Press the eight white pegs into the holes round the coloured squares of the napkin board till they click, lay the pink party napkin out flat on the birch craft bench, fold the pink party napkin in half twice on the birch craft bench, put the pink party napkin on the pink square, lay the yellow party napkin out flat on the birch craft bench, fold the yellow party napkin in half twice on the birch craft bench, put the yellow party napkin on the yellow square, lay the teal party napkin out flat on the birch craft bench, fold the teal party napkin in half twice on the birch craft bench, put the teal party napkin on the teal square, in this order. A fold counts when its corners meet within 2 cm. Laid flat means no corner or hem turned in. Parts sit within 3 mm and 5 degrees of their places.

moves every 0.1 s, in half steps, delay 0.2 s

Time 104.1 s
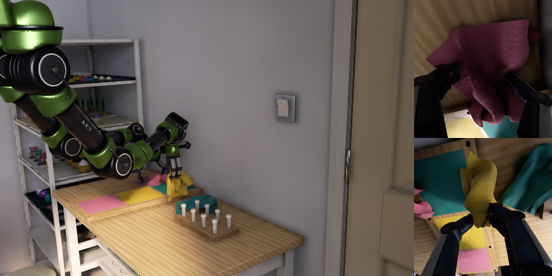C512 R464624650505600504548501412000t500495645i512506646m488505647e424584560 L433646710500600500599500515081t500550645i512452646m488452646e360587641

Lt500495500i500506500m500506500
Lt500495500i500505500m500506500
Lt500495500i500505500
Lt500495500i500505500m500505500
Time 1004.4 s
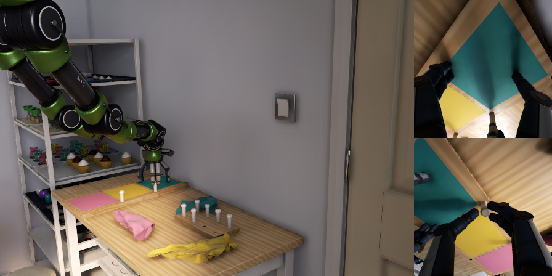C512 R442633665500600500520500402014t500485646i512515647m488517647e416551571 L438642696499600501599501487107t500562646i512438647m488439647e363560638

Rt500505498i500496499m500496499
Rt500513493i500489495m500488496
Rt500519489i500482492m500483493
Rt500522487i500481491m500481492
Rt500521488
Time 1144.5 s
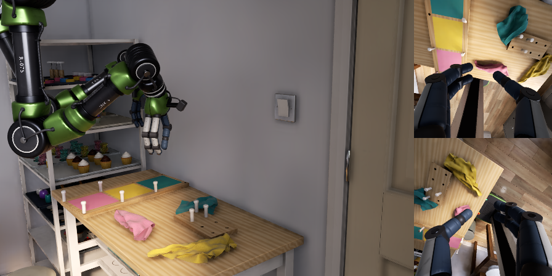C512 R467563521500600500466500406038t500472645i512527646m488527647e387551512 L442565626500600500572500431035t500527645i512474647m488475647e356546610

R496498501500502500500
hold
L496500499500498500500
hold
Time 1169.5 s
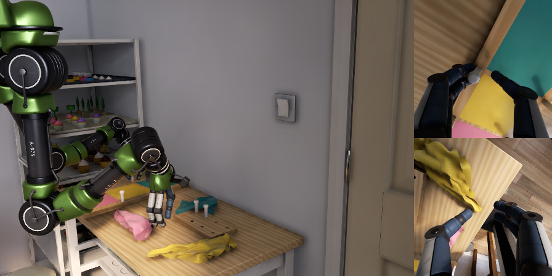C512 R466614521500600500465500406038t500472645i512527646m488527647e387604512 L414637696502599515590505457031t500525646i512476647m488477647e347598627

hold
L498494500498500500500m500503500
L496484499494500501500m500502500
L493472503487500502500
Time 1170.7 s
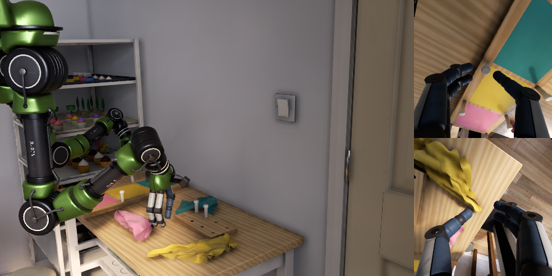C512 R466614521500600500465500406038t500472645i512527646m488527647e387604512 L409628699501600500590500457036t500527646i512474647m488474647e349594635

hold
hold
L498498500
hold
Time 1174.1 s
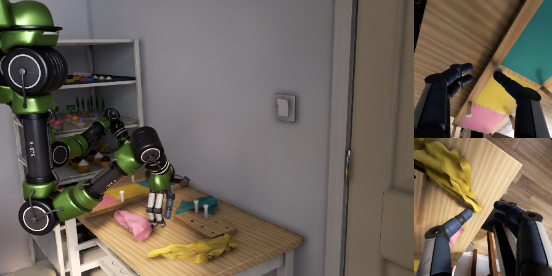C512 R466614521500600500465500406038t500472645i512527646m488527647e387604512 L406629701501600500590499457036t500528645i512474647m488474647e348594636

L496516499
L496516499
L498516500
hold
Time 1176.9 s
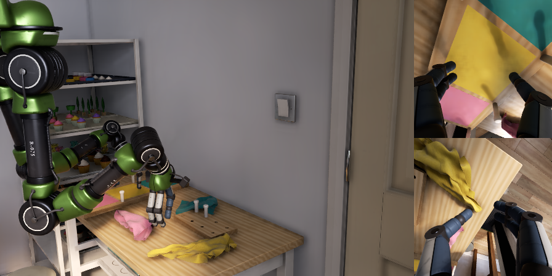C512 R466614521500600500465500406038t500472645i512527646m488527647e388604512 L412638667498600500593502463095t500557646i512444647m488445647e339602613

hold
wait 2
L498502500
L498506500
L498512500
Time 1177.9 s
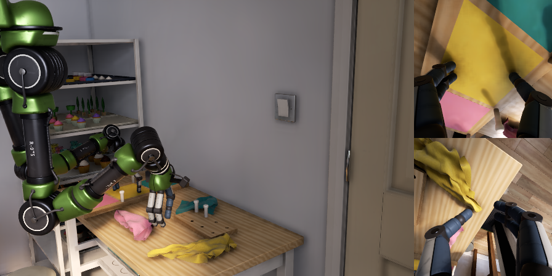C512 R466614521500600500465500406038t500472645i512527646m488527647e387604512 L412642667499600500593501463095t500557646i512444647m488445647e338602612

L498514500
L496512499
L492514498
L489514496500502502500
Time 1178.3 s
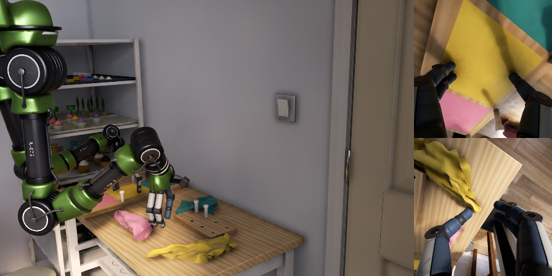C512 R466614521500600500465500406038t500472645i512527646m488527647e387604512 L412642667499600500593501463095t500556646i512444647m488444647e338602612

L483512493m500499500
L480512490500504500500t500501500i500499500
L476514489498506500500
L474514489498506500500t500499500m500498500
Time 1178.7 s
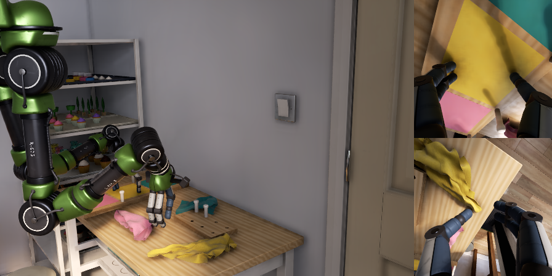C512 R467614521500600500465500406038t500472645i512527646m488527647e388604512 L411642667499600501593501462097t500559645i512445647m488445647e338602612

L474512489t500498500
L476514489498504500500t500497500m500497500
L476514489498504500500i500498500
L476514489498504500500t500497501
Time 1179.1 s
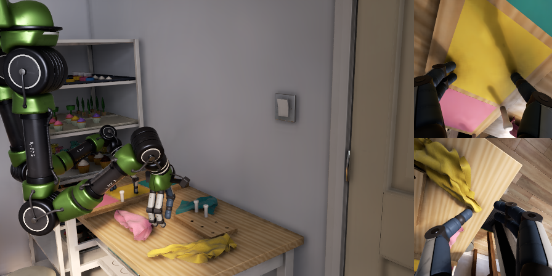C512 R467614521500600500465500406038t500472645i512527646m488527647e388604512 L408642665499600501591501459098t500560645i512445647m488445646e336603610

L474514489498504498500t500497501
L474514489496506497500t500496501
L474514489
L478514489496504499500t500496501
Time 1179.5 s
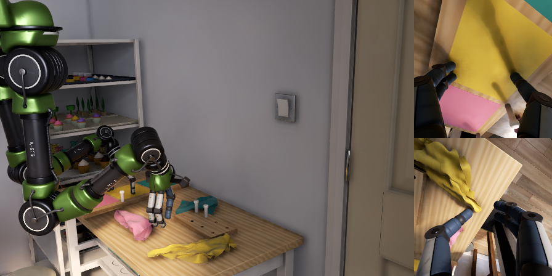C512 R467614521500600500465500406038t500472645i512527646m488527647e388604512 L406642664500600501590501457097t500559645i512444646m488444646e334603608

L480514490
L483514493498502500500
hold
Lm500498501
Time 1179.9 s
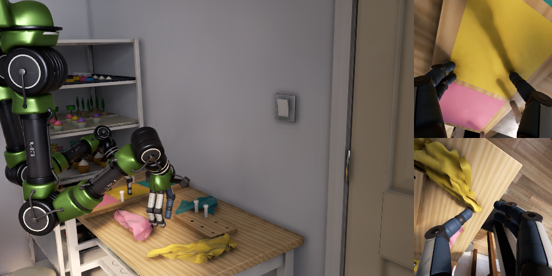C512 R467614521500600500465500406038t500472645i512527646m488527647e388604512 L403642663500600501589501455096t500557646i512444646m488444646e333603607

hold
hold
L494498499
L491496494
L493494484t500496500i500501500
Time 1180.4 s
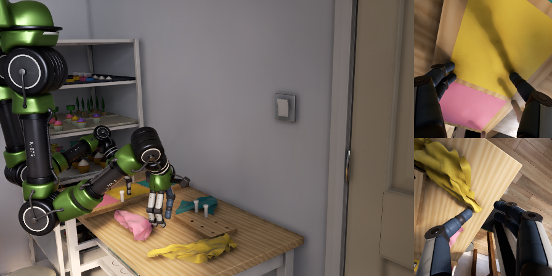C512 R467614521500600500465500406038t500472645i512527646m488527647e388604512 L403642663500600501589501454097t500557646i512443646m488444647e332603606

L496492471498498498500t500498500
L500494461t500501500m500502500
L501496455t500503500
L499498453500498500500
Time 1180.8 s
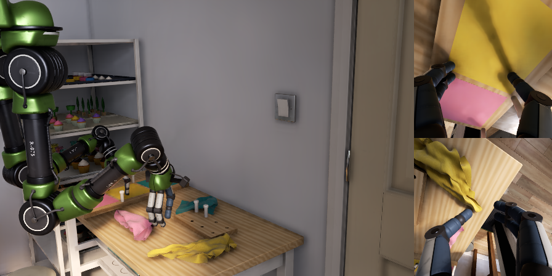C512 R466614521500600500465500406038t500472645i512527646m488527647e388604512 L402641660500600500589500455094t500554646i512443646m488442647e331604605

L501500451500498500500
L499502453498496500500
L501502455
L499504465
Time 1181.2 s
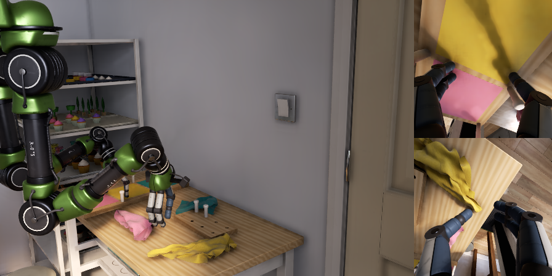C512 R466614521500600500465500406038t500472645i512527646m488527647e388604512 L402641652500600500590500456096t500557646i512444646m488443647e328604601

L499506475
L498506487
hold
hold
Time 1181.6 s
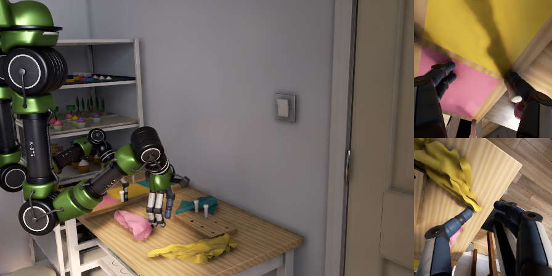C512 R466614521500600500465500406038t500472645i512527646m488527647e388604512 L403642647500600499590499457096t500557646i512444646m488443647e325604598

hold
L498502498497500504500t500501499m500502499
L498500498495500507500i500501500
L500498498491500513500
L502494500491500516500m500500501
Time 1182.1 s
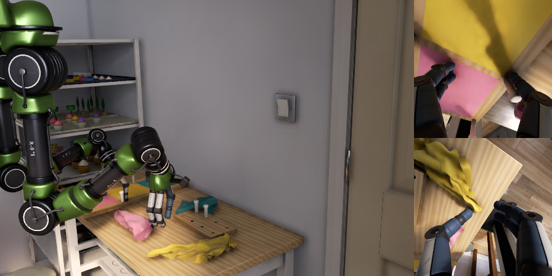C512 R466614521500600500465500406038t500472645i512527646m488527647e388604512 L403642647499600499590500457097t500557646i512443646m488443647e325604598

L504492501490500520500
L504492501490500520500
L506492499490500520500t500500501
L504492499490500520500
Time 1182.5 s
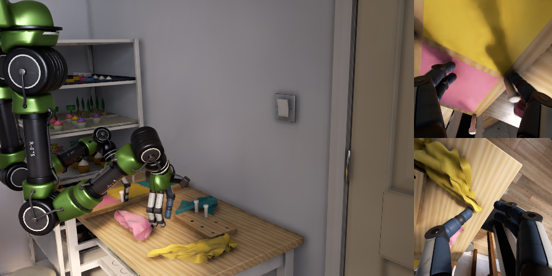C512 R466614521500600500465500406038t500472645i512527646m488527647e388604512 L403641646491599494590506457096t500558645i512444646m488444647e329604602

L502494500492500519500t500500501
L502496500493500515500
L500498500
Lt500499500
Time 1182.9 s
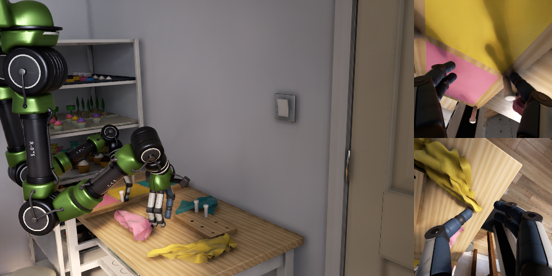C512 R466614521500600500465500406038t500472645i512527646m488527647e388604512 L404640646480597488589513456096t500558646i512444646m488444647e335603607

hold
hold
L496500497
L493496495
L489496494
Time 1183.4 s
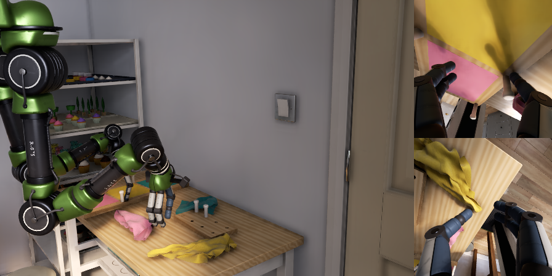C512 R466614521500600500465500406038t500472645i512527646m488527647e388604512 L404639646476596486589515456096t500557646i512444646m488444647e337603608

hold
hold
L496498497
hold
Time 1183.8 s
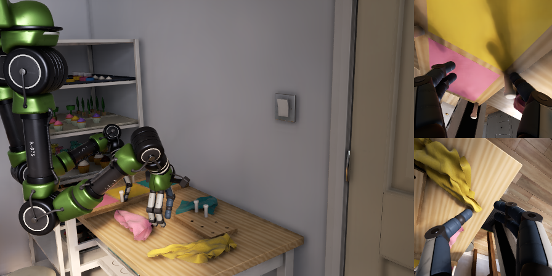C512 R467614521500600500465500406038t500472645i512527646m488527647e388604512 L403639646476596486589516456096t500558646i512444646m488444647e336603608

hold
L496498497t500498500
L493498496
L491498496
L489498494
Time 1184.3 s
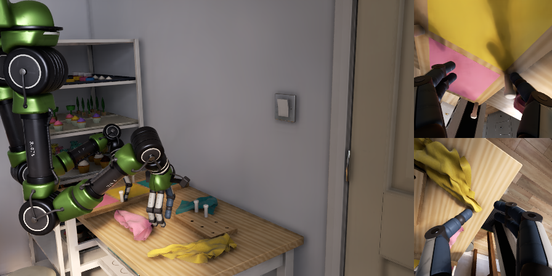C512 R467614521500600500465500406038t500472645i512527646m488527647e387604512 L403639646476596486589516457097t500558645i512444646m488444647e336603607

L487500493t500497500
L485500493
L484500491t500496500
L484498491t500495501
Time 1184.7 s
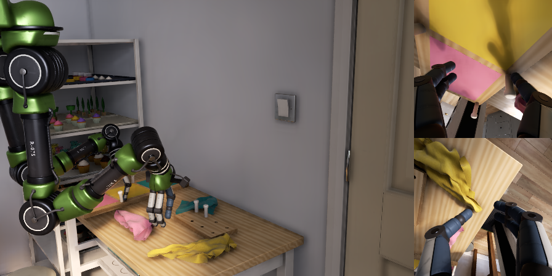C512 R467614521500600500465500406038t500472645i512527646m488527647e387604512 L402639645476596486589516457098t500559645i512444646m488444647e335603607

L484498491t500494501
L484498491
L485498491t500493501
hold
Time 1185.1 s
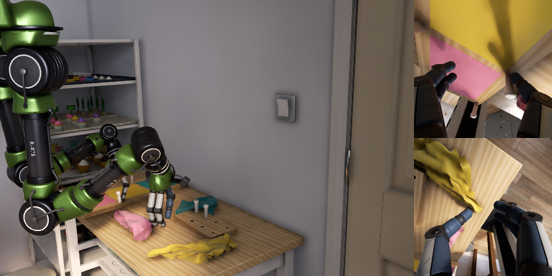C512 R467614521500600500465500406038t500472645i512527646m488527647e387604512 L400639644477596486589516457098t500559645i512444646m488444647e334603605

Lt500493502
hold
hold
L494500499t500494501
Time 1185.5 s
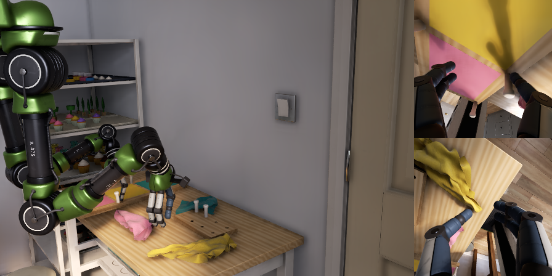C512 R467614521500600500465500406038t500472645i512527646m488527647e387604512 L399639644476596486589516457096t500558645i512444646m488444647e333604605

hold
L491500496
L489500496
L485500493
L485500493
L484500491
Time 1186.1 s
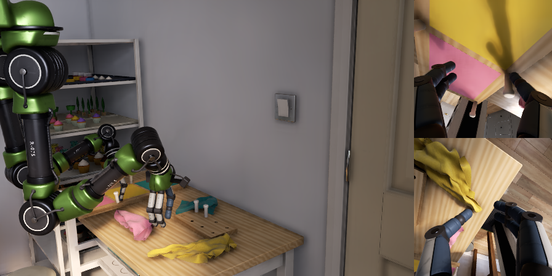C512 R467614521500600500465500406038t500472645i512527646m488527647e387604512 L398639644477596486589515457096t500557646i512444646m488444647e332604604

L484502491
L484502491t500493500
L485502491
L485500491
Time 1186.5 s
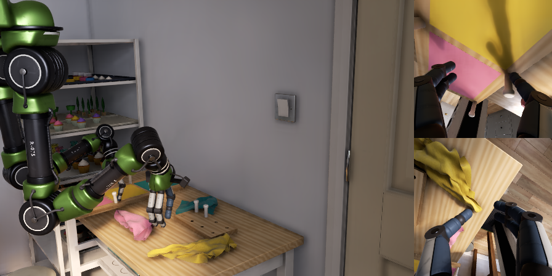C512 R467614521500600500465500406038t500472645i512527646m488527647e387604512 L397639643477596486589515457096t500557646i512444646m488444647e331604603

L485500491
L483500493t500495501
L483500493
L484500491
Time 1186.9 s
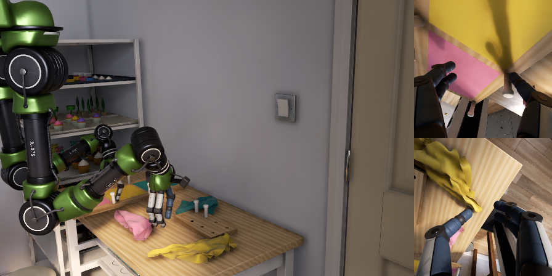C512 R467614521500600500465500406038t500472645i512527646m488527647e387604512 L395639642477596486589515457095t500556645i512444646m488444647e330604602

L484500491
L484500491t500495501
L484502491
L487502491
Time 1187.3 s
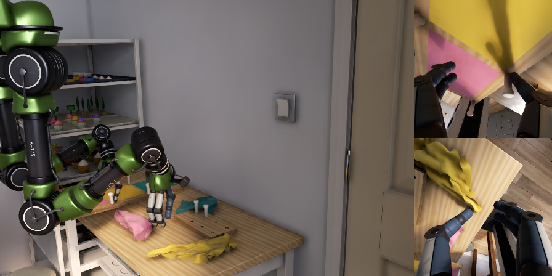C512 R467614521500600500465500406038t500472645i512527646m488527647e387604512 L393639641477596486589515457095t500557645i512444646m488444647e328604601

hold
hold
L504488501t500494500i500503500m500501499
L515470505500504500500t500488500i500512500m500509499
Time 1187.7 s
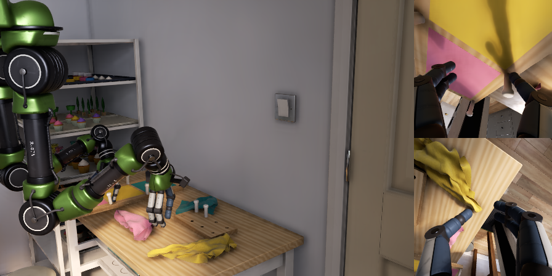C512 R467614521500600500465500406038t500472645i512527646m488527647e387604512 L392639640477596486589515457095t500557646i512444646m488444647e327604600

L523446509503510495500t500488500i500513500m500511500
L525424507505514487500t500488500i500513500m500512500
L527412505505516483500t500488500i500512500m500513500
L533412500506518481500t500488500i500512500m500512500
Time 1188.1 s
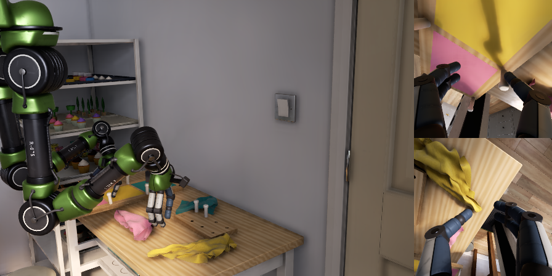C512 R466614521500600500465500406038t500472645i512527646m488527647e387604512 L395633641478597488588514455075t500546646i512454646m488452647e330604602

L547428489505518485500t500488500i500512500m500512500
L562450478504516489500t500490500i500511500m500512500
L576470468504514491500t500495500i500505500m500505500
L583482461502514492500t500496500i500505500m500505500
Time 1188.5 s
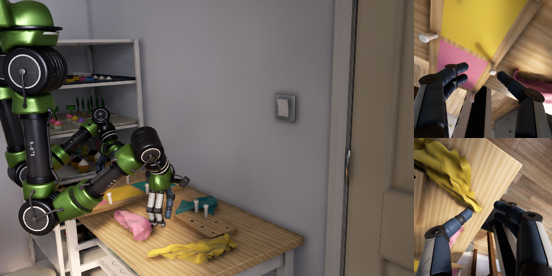C512 R466614521500600500465500406038t500472645i512527646m488527647e388604512 L402620641487599493584508446048t500532646i512468646m488466647e334603606

L585488460502514492500t500496499i500502500
L586492458502514492500t500489497i500508498m500508498
L588494458502514492500t500497500i500502500m500502500
L588494456502514492500t500502500i500500501
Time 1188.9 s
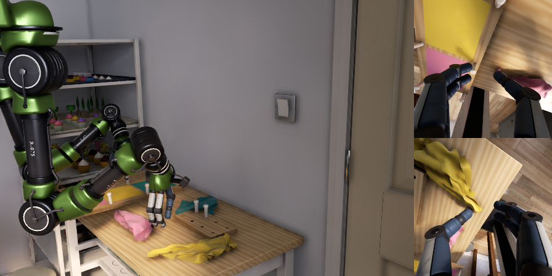C512 R467614521500600500465500406038t500472645i512527646m488527647e388604512 L416617635490599496580505440037t500527645i512473646m488472647e342602609

L588494458502514492500t500506501
L587492460502514492500t500504501
L585494462502514492500
L585496462502512492500
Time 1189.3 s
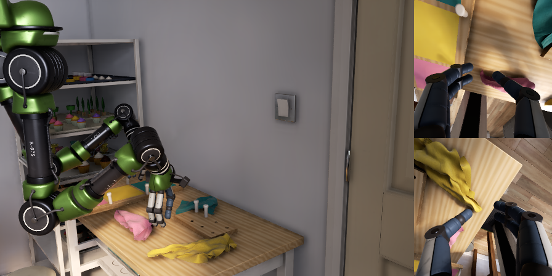C512 R467614521500600500465500406038t500472645i512527646m488527647e387604512 L431616628493600497574503433035t500526645i512474647m488474647e351600611

L585496460502512492500
L586496458502514492500
L586500458501514494500
L585504460501514496500
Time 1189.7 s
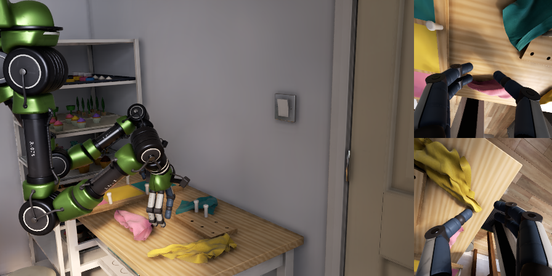C512 R467614521500600500465500406038t500472645i512527646m488527647e387604512 L446615622497600499569501428036t500527646i512474647m488474647e360597611

L585510462501514496500
L587514464501514496500
L587516464498514498500
L587518464498514498500
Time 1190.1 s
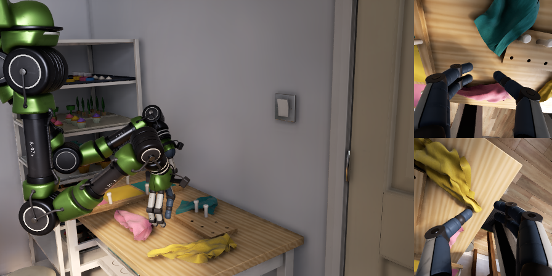C512 R467614521500600500465500406038t500472645i512527646m488527647e387604512 L461617616499600500563501422036t500527646i512474647m488474647e371592611

L587518464500514498500
L585518464500514498500
L573516470500512498500
L556512474498510498500
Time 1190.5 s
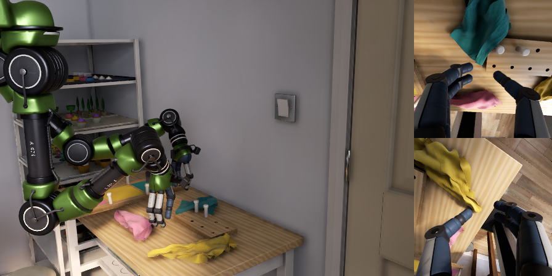C512 R467614521500600500465500406038t500472645i512527646m488527647e387604512 L476620610499600500556501417036t500527646i512474647m488474647e383585610

L534506484
hold
hold
hold
